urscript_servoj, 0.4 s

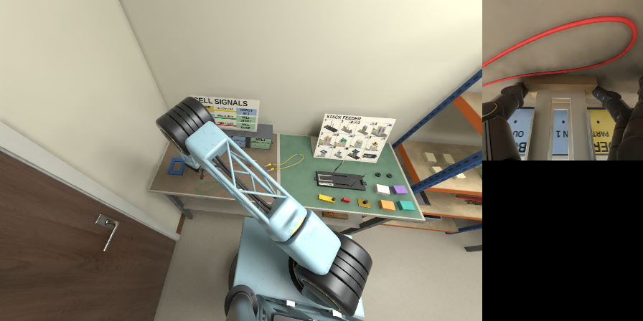R joints -60 65 -8 98 -103 20 66, 593 545 25, 56 6 -83, -6 100 3, 106, tips 0 -68 176, 30 120 161, 0 61 178, -30 120 161. Torso joints 730. Camera 9 216 1008, 54 9 -84, 17 -98 0
servoj([-1.0511, 1.1422, -0.1332, 1.7021, -1.8011, 0.3457, 1.1449])
rq_move(78)
set_thumb([0.000, -0.068, 0.176])
set_index([0.030, 0.120, 0.161])
set_middle([0.000, 0.061, 0.178])
set_ring([-0.030, 0.120, 0.161])
set_torso([0.730])

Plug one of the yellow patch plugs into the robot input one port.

servoj([-1.0597, 1.1329, -0.1013, 1.7458, -1.8655, 0.3834, 1.2306])
rq_move(105)
set_thumb([0.000, -0.055, 0.177])
set_index([0.030, 0.107, 0.170])
set_middle([0.000, 0.044, 0.178])
set_ring([-0.030, 0.107, 0.170])
